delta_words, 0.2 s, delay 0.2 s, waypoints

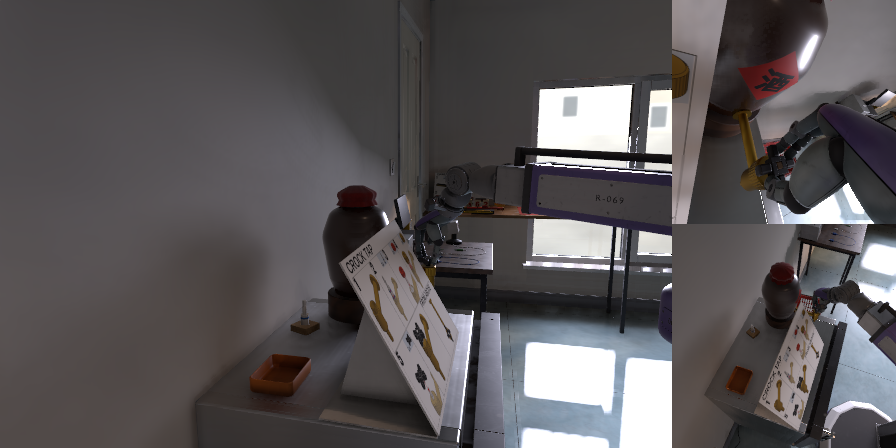R 221 286 1177, 0 100 0, -47 0 88, 28, tips 15 25 122, 23 67 123, 6 69 122, -9 31 77, -18 32 69. Base. Camera 1324, 0 16 99, 100 2 0

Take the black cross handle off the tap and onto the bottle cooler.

R up 8 tipaway 0 close 17t502521492i499489498m500489497r500499496l502499496 B500500500
